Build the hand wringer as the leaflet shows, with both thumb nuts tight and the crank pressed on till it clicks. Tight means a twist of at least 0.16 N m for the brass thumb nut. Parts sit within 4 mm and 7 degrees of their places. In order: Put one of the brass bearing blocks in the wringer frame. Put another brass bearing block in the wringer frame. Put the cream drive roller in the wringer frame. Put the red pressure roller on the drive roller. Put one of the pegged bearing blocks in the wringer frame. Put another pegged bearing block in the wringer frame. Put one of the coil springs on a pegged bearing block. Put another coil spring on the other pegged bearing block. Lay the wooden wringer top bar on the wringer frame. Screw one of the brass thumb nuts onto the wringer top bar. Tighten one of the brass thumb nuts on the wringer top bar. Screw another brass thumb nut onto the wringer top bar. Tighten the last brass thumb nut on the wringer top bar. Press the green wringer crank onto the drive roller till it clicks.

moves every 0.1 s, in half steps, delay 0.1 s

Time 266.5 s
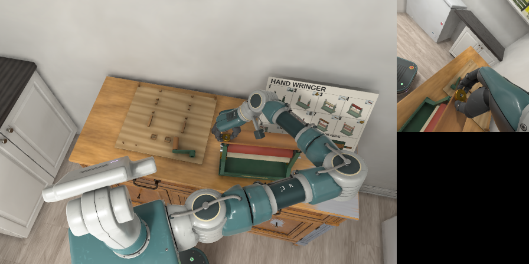C561 R521748384500600501402500519022t514527624i524564625m505564625r490541557l479541552e584679312

R498498499500588500500
R496498499500580500500r500501499
R496498499502574501500e505500470
R496498499502572501500
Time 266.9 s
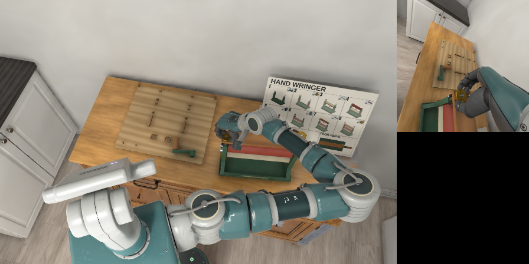C561 R521748384500600500428500570022t514527624i524564625m505564625r490542556l478541551e585677304

R496498499500572500500
R496500499500574500500
R496500499501576498500
R496500499501586498500
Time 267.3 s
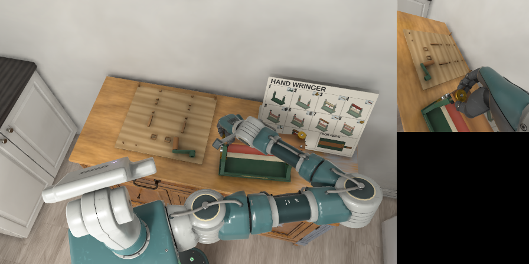C561 R521748384499600501470499595022t513527624i524564625m505564625r490542556l478542551e585678305

R498498499500600500500
R498498499500610500500
R498500499499616497500
R498500499499620497500
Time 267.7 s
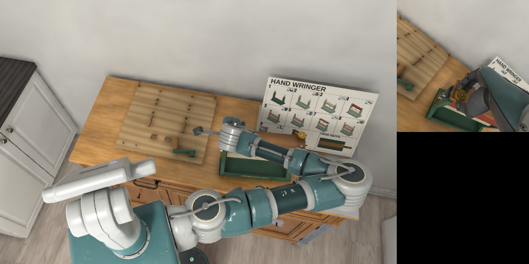C561 R521748384498600501537500593022t513528624i524564625m505565625r490542556l478542551e581680322

R500498500499622497500t505517495r500501499
R501498498499622497500
R499498497497622497500e438478600
R499498497497596497500
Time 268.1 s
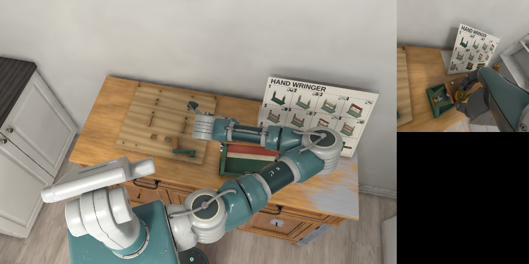C561 R520749384498600502593501536022t514528624i524564625m505565625r490543556l478542551e570682344

R499496497497552497500
Re487478515
hold
hold
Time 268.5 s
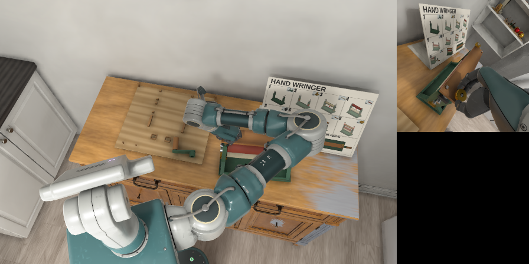C561 R520748384499600501600501503022t515528624i524565625m505565625r490543556l478542551e566680349

R501498498t502512497i499493498m500494498
Rt501504499i500498499m500498499
R501496498498500499500t500499500i500501500m500501500
R501496498498492499500t500499500i500502500m500502500
R501498498498454499500t500499500i500502500m500502500
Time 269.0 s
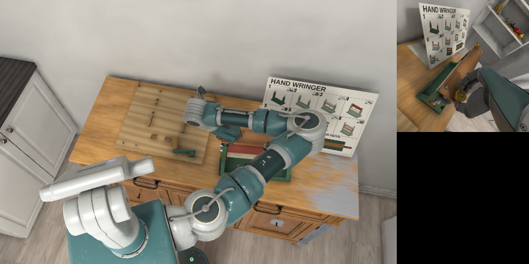C561 R521748384499600500600501504025t514526624i524566625m505566625r490543556l478542551e566679349

R499500496500412500500t500499500i500503500m500503500
R499498496500386500500t500498500i500503500
R500498494499380502500m500502500
R497498495499378502500
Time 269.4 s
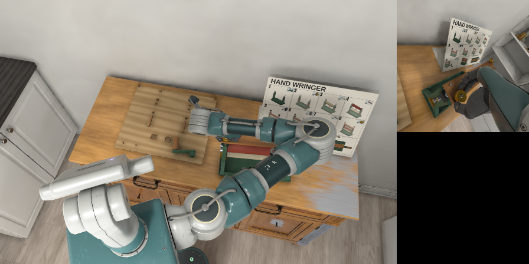C561 R521748384500600499581501559030t515523624i524569625m505569625r490543556l478542551e576680334

R497500497501380503500
R496498499503384503500m500501500r500499502l500499502e539500366
R496498499501390503500i500501500r500498506l500499503
R497498497501400503500m501501500r500499505l501497504
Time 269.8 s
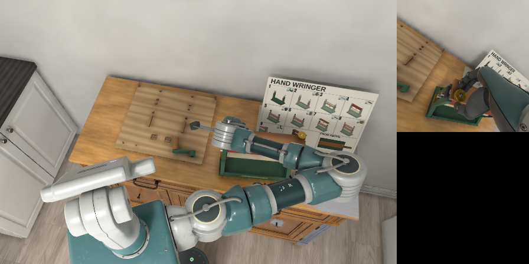C561 R521748384500600499513501599031t515523624i524569625m505570625r490542557l478541552e584680311

R498498499501412503500r500499503l501499505
R498498499501420503500r500498504
R498498499501424504500l500500503e503494484
R498500499501426504500r500499503
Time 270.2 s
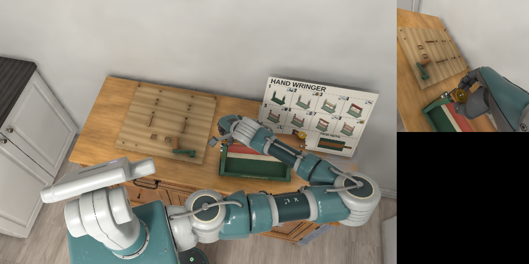C561 R521748384501600499455501589032t515523624i524570625m506570625r490540563l479539558e585677303

R497498501501426503500l500500502
R496500499500422500500r500501501
R496498499499416502500r500501501
R496498499501410504500
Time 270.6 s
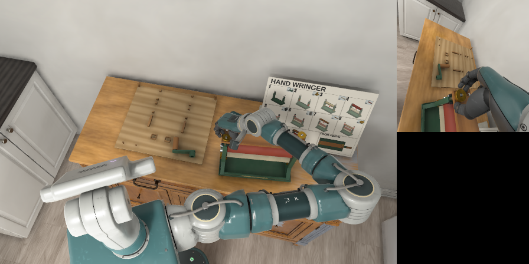C561 R521748384500600499417501555032t515523624i524570625m506570625r490540565l479539560e585678308

R496498499501400504500
R497498497499388502500
R497498497499382502500
R497500497499380502500
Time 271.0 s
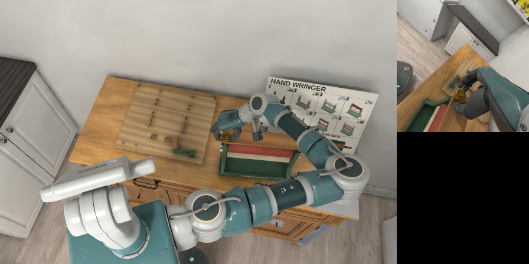C561 R521748384499600500401499488032t515523624i524570625m506570625r490540566l479539560e580679324

R497500495500378500500
R497500495500378500500
R499498496500378500500e451498583
R499500496500380500500
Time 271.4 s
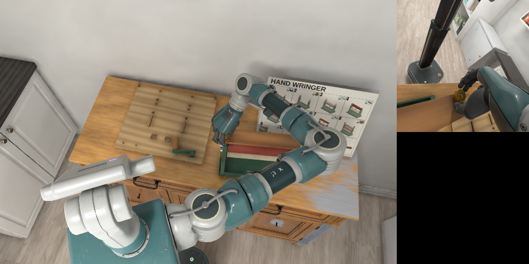C561 R520748384498600500442499419032t515523624i524570625m506570625r490540566l479539560e571681342

R501498496501380498500
R502500494501380498500e462494549
R501500496501378498500
R501500498501380498500
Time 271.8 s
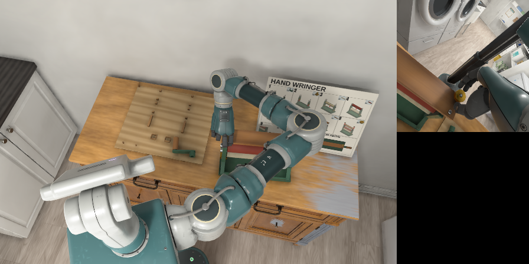C561 R520748384498600500520500402032t515523624i524570625m506570625r490540566l479539560e564679352

R499500497501412498500
R499498497501456498500
hold
hold
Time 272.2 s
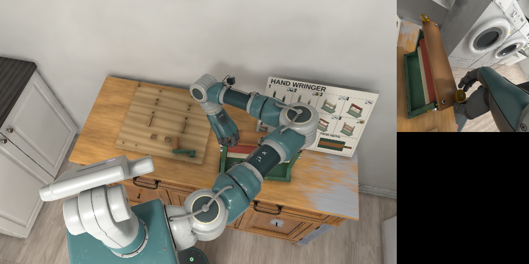C561 R521748384499600499565500424032t515523624i524570625m506570625r490540566l479539560e562679353

hold
hold
R499500497502502501500t500501500m500499500
R499500497t500505500i500496500m500495500
R499500497504502501500
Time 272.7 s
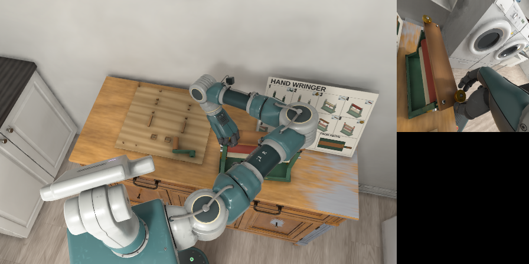C561 R521748384499600500565500424032t515524624i524570625m506570625r490540566l479539560e562679353

Rt500504500i500496500m500495500
Rt500499500i500496500m500499500
R499498497500508500500i500496500
R499498497500546500500t500501500i499500500
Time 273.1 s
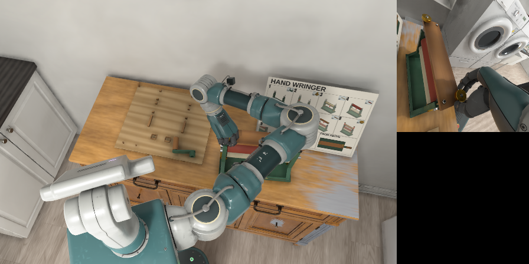C561 R521748384499600501564501423026t515525625i524565625m506566626r490540566l479539560e563679353

R497500497500588500500t501508498i499498499m500496498l500500499e512498489
R497500497500614500500t501514496i499495498m500493497r500500497l501500497
R497498497500620500500t502517495i499492497m500492497
R497498497500620500500t502516496i498491498r500500497l501500497
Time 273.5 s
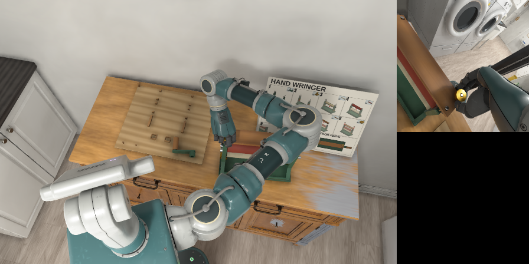C561 R520748384499600501509501400023t515528624i524566625m507565625r490540564l479539558e566680349

R497498497500620500500i498491498m499492497r500500497l500500498
R497498497500620500500l500500498
R497498497501618503500r500500497l500500498
R497498497502618501500
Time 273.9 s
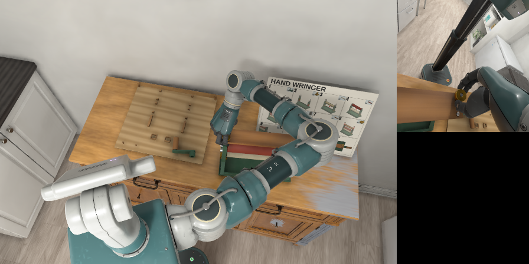C561 R521748384500600501433500426022t515527624i524565625m506564625r491540561l479539555e575680335

R497498497502620501500m500493498r500501497l500501498
R496498499500620500500
R498498499499618502500
R498498499500608500500r499501498l500501498
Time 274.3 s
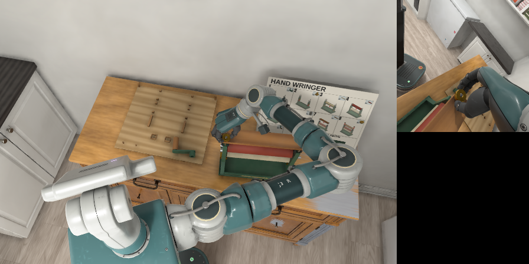C561 R521748384500600501400500499022t515527624i524564625m506564625r491541558l479540553e583678317

R498498499502598501500
R498498499502588501500e511500443
R498498499500580500500t501517495r500502499l500501499
R496498499500574500500
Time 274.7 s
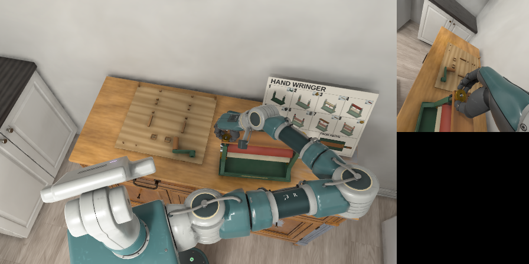C561 R521748384499600501420499560022t515527624i524565625m506564625r490542556l478541551e585677305

R496500499500572500500
R496498499500574500500
R498498499500576500500
R498500499501576498500
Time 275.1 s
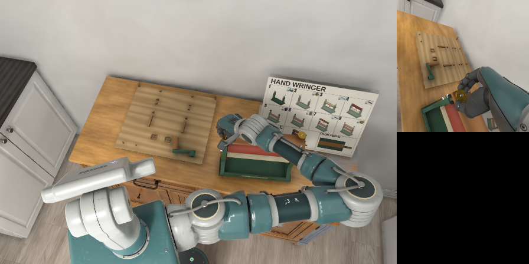C561 R521748384499600500459499591022t513527624i524564625m506564625r490543555l478542551e585676304

R498500499501586498500
R498500499500598500500
R498500499500610500500
R500500500499616497500e465512621
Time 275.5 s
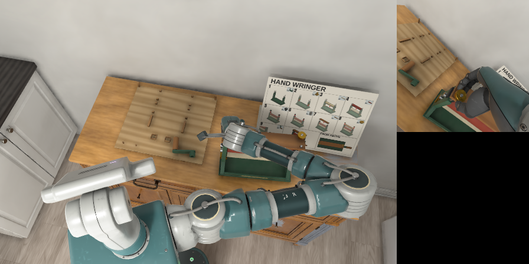C561 R521748384498600501518499598022t513527624i524564625m506565625r490543555l478542551e583679316

R500498500499620497500
R500498500499622497500t504517495
R501500498499622497500e437492617
R501500498497622497500
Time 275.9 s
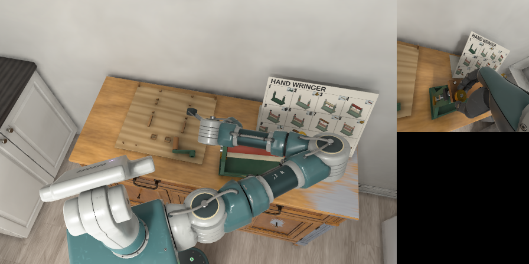C561 R521749384498600502584501554022t513527624i524564625m506565625r490543555l478542551e573681340

R499496497497598497500
R499498497497554497500
hold
hold
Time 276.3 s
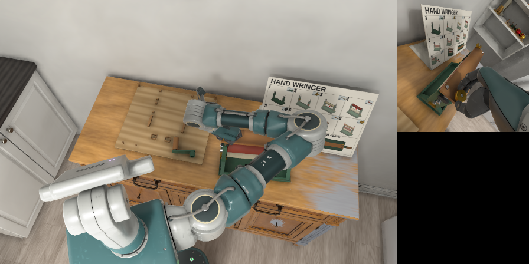C561 R521749384499600502600501504022t513527624i523564625m506565625r490543555l478542551e566680349

Rt503513497i499494498m500494498
R501498496496500499500t501504499i500498499m500498499
Rt500499500i500501500m500501500
R499498497498492499500t500499500i500501500m500502500
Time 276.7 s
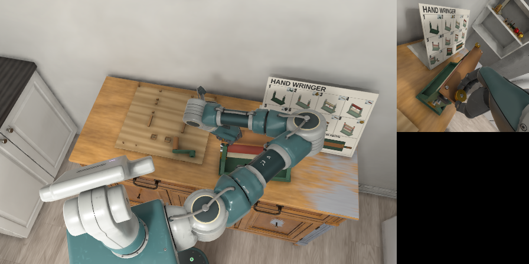C561 R521749384499600501600501503024t514526624i524565625m506565625r490543555l478542551e566680349

R499498497499454502500t500499500i500502500m500502500
R499498496499412502500t500499500i500503500m500503500
R499498496499386502500t500498500i500503500m500503500
R499498496500380500500t499498500
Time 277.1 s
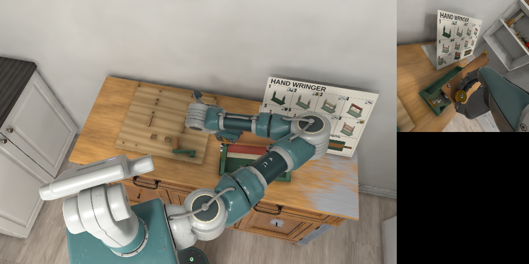C561 R521749384499600499591501541029t513524624i524567625m506568625r490543555l478542551e573680340

R497500497502380501500m500501500
R497500497501380503500t501500500i500501500m500501500r500499502l500499501
R497498497501384503500i500501500
R497498497501390503500i500501500r500498506l501498505e527494385
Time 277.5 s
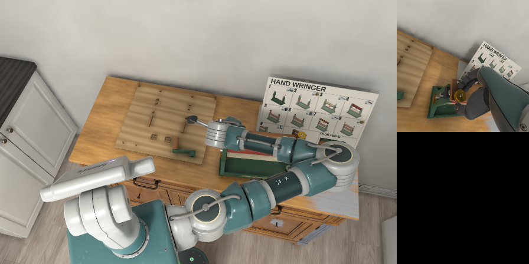C561 R521749384499600499532502595032t513523624i524569625m506570625r490543556l478542551e583679316

R496498499501402503500r500499504l501499503
R498498499501414503500i500501500r500497504l501499506
R498498499501422503500t501500500r500498504l500499504
R498500499501424504500l500499504e501492484
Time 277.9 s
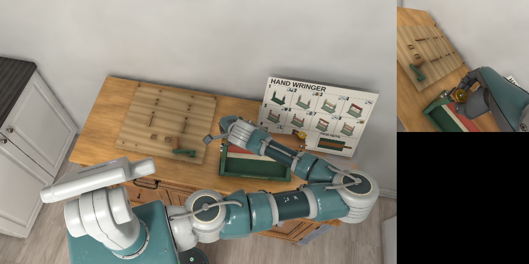C561 R521748384500600499468501595032t514523624i524570625m506570625r490540562l479540557e585677304

R497500501501426504500
R497498501501428503500r500501501
R498498499499426502500r500501501
R496498499499418502500r500501501
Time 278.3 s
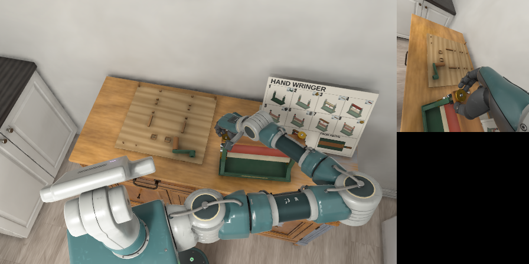C561 R521748384500600500426500568033t515523624i524570625m506570625r490540565l478539559e585677306

R496498499501412503500
R495498496501404503500r500500501
R497500497499392502500
R497498497499382502500
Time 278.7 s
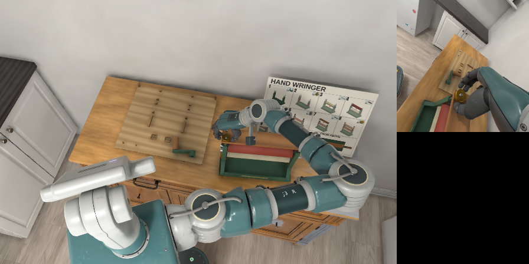C561 R521748384499600500401499512033t515523624i524570625m506570625r490540566l478539559e582678318

R497498497499380502500
R497500497499380502500
R499500496500378500500e452504594
R500500494500378500500
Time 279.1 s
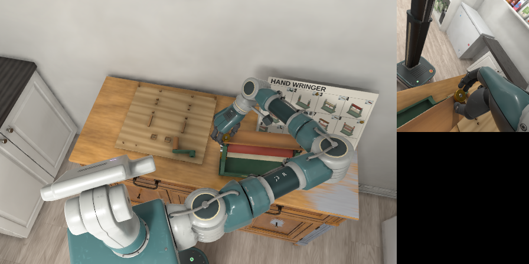C561 R520748384498600500423498436033t515523624i524570625m506570625r490540566l478539559e574680337

R499498496501380498500e452496573
R499500496501380498500
R501498498501378498500
R501500496500378500500e467496540
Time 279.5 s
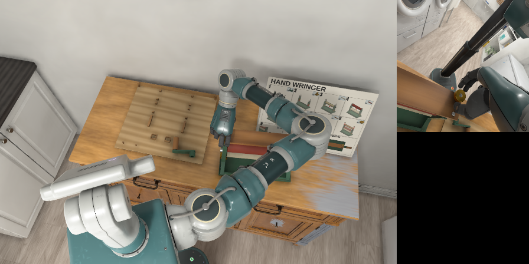C561 R520748384498600500495500400033t515523624i524570625m506570625r490540566l478539559e566680350

R501500496501380498500
R501498496503404499500
R499498497501448498500
R501500498501484498500
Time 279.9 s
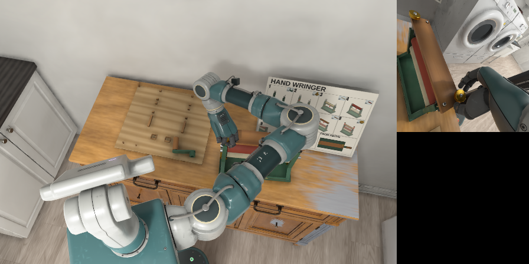C561 R520748384498600500563501422033t515523624i524570625m506570625r490540566l478539559e562679353

hold
hold
hold
hold
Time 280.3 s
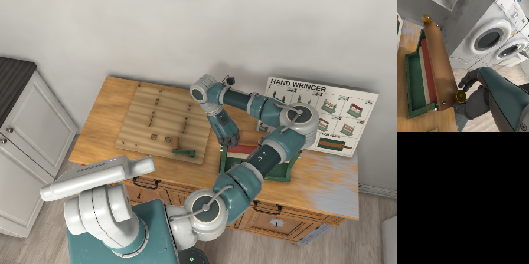C561 R521748384499600499565500424033t515523624i524570625m506570625r490540566l478539559e562680353

Rt500505500i500496500m500495500
R499498497502500501500
R498498499502502501500i500496500m500495500
R499498497502502501500t500499500i500496500m500495500
Ri500496500m500499500
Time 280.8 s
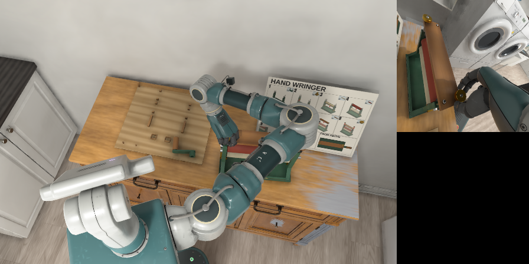C561 R521748384499600500564501423025t515526624i524566625m506566626r490540566l478539559e562679353

R499500497502508501500t500501500i500501500m500499499
R497500497502546501500t501508498i499498499m500496498r500500499
R497500497500590500500t501514497i499495499m500493498r500500497l501500497e512502487
R499498497500614500500i499494499m500493498
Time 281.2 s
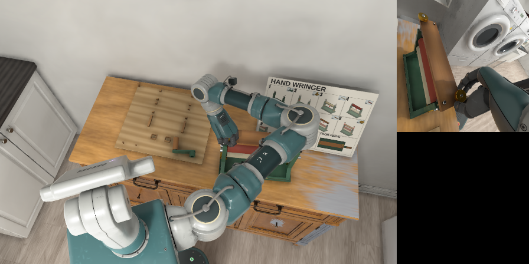C561 R520749384499600501548502412024t515526624i524566625m506565625r490540566l478539559e564680352

R499498497500620500500r500500497
R497498497500620500500t502513497i499493498m500493497r500500497l501501497
R497498497499620502500t502514496m500492496r500500497
R497500497499620502500t502516495i499492497m500491496r500500497
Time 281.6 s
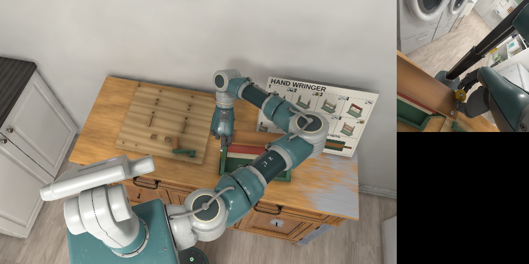C561 R520748384500600501468501405022t515527624i524565625m506564625r490540561l479540555e570681343

R497498497502620501500r500500497l500500498
R497498497500618500500l500500498
R497498497500618500500m499492497r499501498
R496498499500620500500l500501499
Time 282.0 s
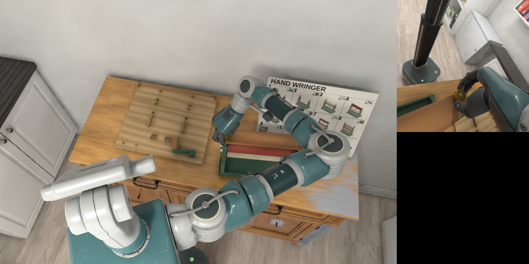C561 R521749384499600500409500459022t515527624i524564625m506564625r491540558l479540553e580680326

R498498499502618501500
R498498499502608501500t501514497i499494499m500494498r500501499l500501499
R499498497502598501500t501511497i499496499m500495498r500501499
R498498499500588500500i499495499r500501499l500501499
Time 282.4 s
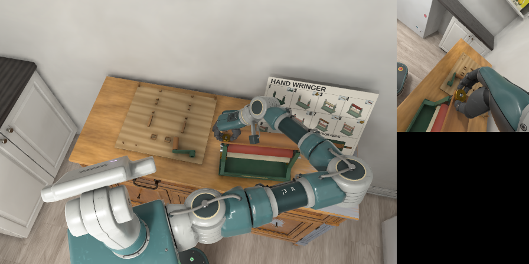C561 R521748384500600501406499535022t515527624i524565625m506564625r490541557l478541552e584676310

R496498499500580500500r500501499
R496498499500574500500r500501499
R496498499500572500500r500502499
R496498499500574500500
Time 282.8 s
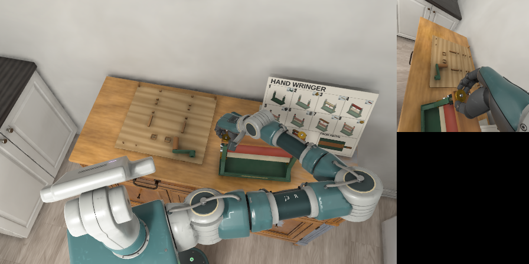C561 R521748384499600500437499578023t515527624i524564625m506564625r490542556l478542551e585673305

R496500499500576500500t502513497
R496500499501576498500t502515496i499494498m500493497
R498500499501586498500t503517496i499493498m500492497
R498498499501598498500
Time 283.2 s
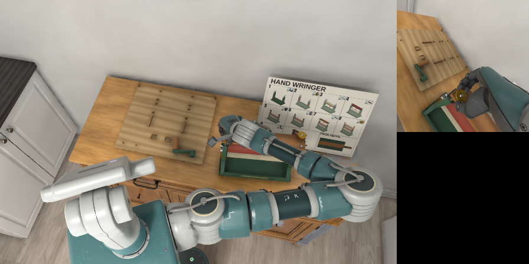C561 R521749384499600500483500599022t514527624i524564625m506564625r490543556l478542551e585675309

R498498499500610500500
R498500499500616500500i498493498
R498500499499620497500
R498500499499622497500e442514627
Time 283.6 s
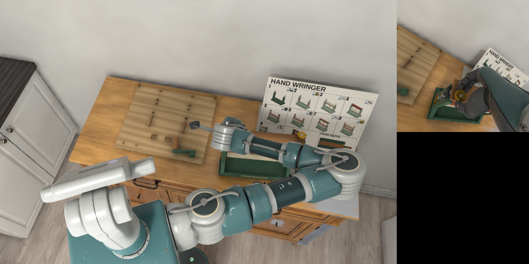C561 R521749384497600501555500583022t514527624i524564625m506564625r490543556l478542551e579681329

R498500499497622497500
R501498498497622497500
R499498497497596497500
R499498497497552497500
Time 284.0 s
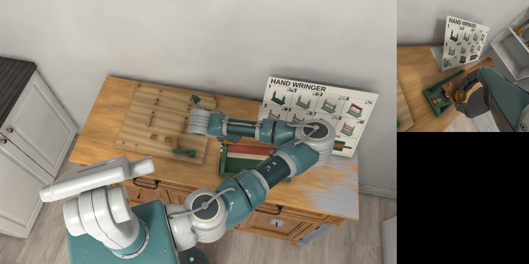C561 R521749384498600502599502516022t514527624i523564625m506564625r490543556l478542551e568683347

hold
hold
Rt503513497i499495499m500494498
R499498497498500499500t501504499i500498499m500498499
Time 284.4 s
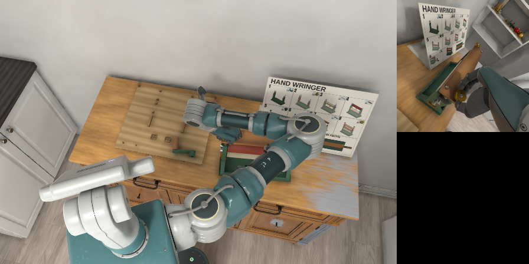C561 R521749384499600501600501503022t514527624i523564625m506564625r490543556l478542551e567683348

R499498496498500499500t499500500i500501500m500501500
R499498496498492499500t500499500i500501500m500501500
R499498497498454499500t500498500i500502500m500502500
R499500497499412502500t500498500i500502500m500502500
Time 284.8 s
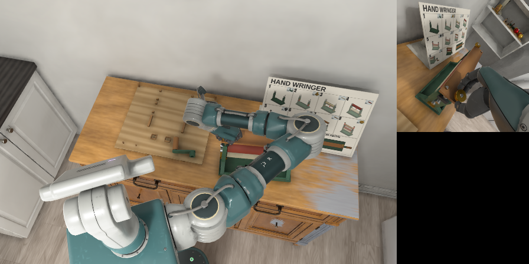C561 R521749384499600500600501507026t514525624i524566625m506566625r490543556l478542551e568683347

R499500496499386502500t500497500i500503500m500503500
R500498494501380503500t500498500
R497498495502378501500m500502500r500499501l500499501
R497498497502380501500t501500500i500501500r500499502
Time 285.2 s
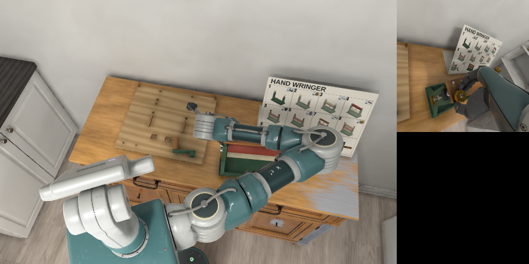C561 R521749384499600499567501574031t514523624i524569625m506569625r490543556l478542551e579680328

R496498499501386503500r500498506l501498505
R496498499499392502500i500501500r500499504l500499503
R499500497501402503500r500499506l501499506e518482415
R499500497501414503500r500499505
